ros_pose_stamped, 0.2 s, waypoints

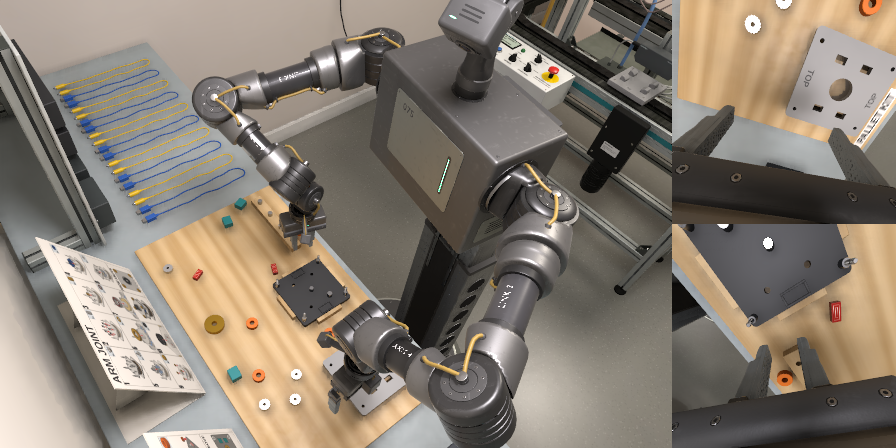R 312 -164 94, -1 0 -100, 98 -17 -1, 31. L 408 260 156, 0 0 -100, -97 -24 0, 110. Base. Camera 715 572 1250, -35 -51 -79, -87 49 7
right_pose: {position: {x: 0.3119, y: -0.1638, z: 0.0938}, orientation: {x: -0.766, y: -0.643, z: 0.003, w: 0.001}}
right_gripper: {position: 0.0314}
left_pose: {position: {x: 0.4085, y: 0.2602, z: 0.1556}, orientation: {x: 0.787, y: -0.617, z: 0.001, w: 0.001}}
left_gripper: {position: 0.1100}
base: {forward: 0.0000, left: 0.0000, turn_left: 0.000}

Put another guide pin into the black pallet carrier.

right_pose: {position: {x: 0.3145, y: -0.2207, z: 0.0936}, orientation: {x: -0.759, y: -0.651, z: 0.003, w: 0.001}}
left_pose: {position: {x: 0.4082, y: 0.2601, z: 0.1557}, orientation: {x: 0.787, y: -0.617, z: 0.001, w: 0.001}}
